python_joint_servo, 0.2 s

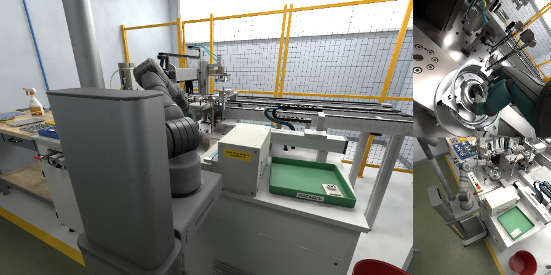R joints -65 45 -47 85 15 31 30, 557 256 154, 0 0 -100, 100 -9 0, 14, tips 14 21 90, 14 57 92, 5 37 57. Torso joints 596. Base. Camera -389 -298 470, 85 40 -34, 42 -91 0
arm.servo_j([-1.136, 0.791, -0.817, 1.484, 0.270, 0.536, 0.531])
arm.gripper.move(0.014)
arm.move_thumb(0.014, 0.021, 0.090)
arm.move_index(0.014, 0.057, 0.092)
arm.move_middle(0.005, 0.037, 0.057)
torso.move(0.596)
base.move(0.000, 0.000, 0.000)

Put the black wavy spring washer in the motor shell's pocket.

arm.servo_j([-1.132, 0.798, -0.811, 1.491, 0.274, 0.522, 0.531])
arm.gripper.move(0.011)
arm.move_thumb(0.014, 0.022, 0.090)
arm.move_index(0.014, 0.054, 0.091)
